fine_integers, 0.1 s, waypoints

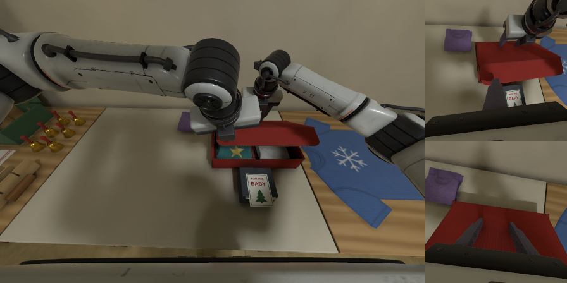R 615 -163 147, 31 -1 -95, -1 -100 0, 76. L 426 -54 241, 43 -21 -88, -2 -98 22, 0. Base. Head 0 50. Camera 147 0 550, 64 0 -77, 0 -100 0
61480,-16344,14654,30985,-161,4872,7633,42640,-5371,24138,28482,418,6416,0,0,0,0,-15,8715

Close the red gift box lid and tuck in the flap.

61443,-16341,14646,31016,-186,4845,7633,42986,-8894,23956,28527,351,5230,0,-18,2,-3,-20,8700
